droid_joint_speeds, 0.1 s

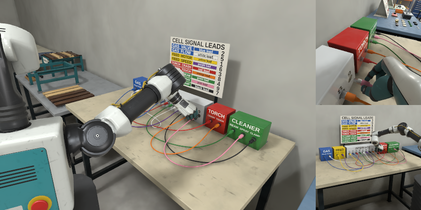R joints -31 120 60 -92 81 -24, 371 -722 57, 17 -47 -87, -94 -33 0, 3, tips 16 34 125, 16 59 126, 6 45 63, -10 43 56, -22 41 51. Torso joints 217. Base. Camera -472 -155 587, 84 -35 -42, -38 -92 1

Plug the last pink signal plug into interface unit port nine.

[-0.13, 0.04, -0.16, 0.11, -0.08, -0.10, 1.00, 0.000, 0.000, 0.000, 0.000, 0.000, 0.000, 0.000, 0.000, 0.000, 0.000, 0.000, 0.000, 0.000, 0.000, 0.000, 0.000, 0.000, 0.000, 0.00]
